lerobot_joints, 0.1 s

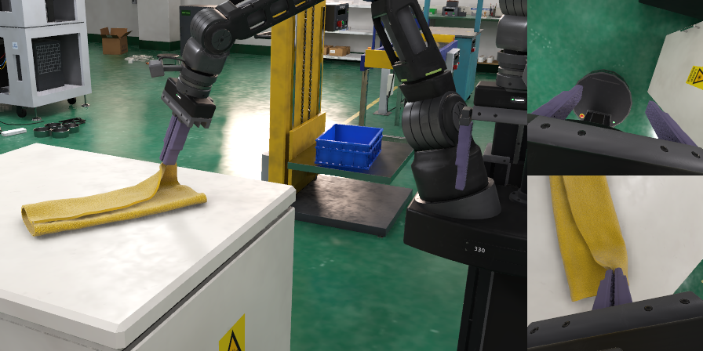R joints 21 1 -27 98 -32 51 -7, 325 -658 1001, 4 -37 -93, -46 -83 31, 3. L joints -60 21 -20 97 -8 77 43, 388 -47 1061, 0 0 -100, 0 -100 0, 110. Torso joints 522. Camera 1269 -26 1347, -86 -39 -32, -42 91 2
{"right_j1.pos": 21.4, "right_j2.pos": 1.0, "right_j3.pos": -26.7, "right_j4.pos": 98.2, "right_j5.pos": -31.8, "right_j6.pos": 50.6, "right_j7.pos": -7.5, "right_grip.pos": 3, "left_j1.pos": -60.3, "left_j2.pos": 21.4, "left_j3.pos": -20.1, "left_j4.pos": 96.8, "left_j5.pos": -8.1, "left_j6.pos": 76.5, "left_j7.pos": 43.5, "left_grip.pos": 100, "t1.pos": 521.6}

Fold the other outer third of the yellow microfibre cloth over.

{"right_j1.pos": 18.4, "right_j2.pos": -3.2, "right_j3.pos": -23.6, "right_j4.pos": 107.1, "right_j5.pos": -42.1, "right_j6.pos": 50.2, "right_j7.pos": 4.7, "right_grip.pos": 0, "left_j1.pos": -60.3, "left_j2.pos": 21.4, "left_j3.pos": -20.1, "left_j4.pos": 96.8, "left_j5.pos": -8.1, "left_j6.pos": 76.4, "left_j7.pos": 43.5, "left_grip.pos": 100, "t1.pos": 521.5}
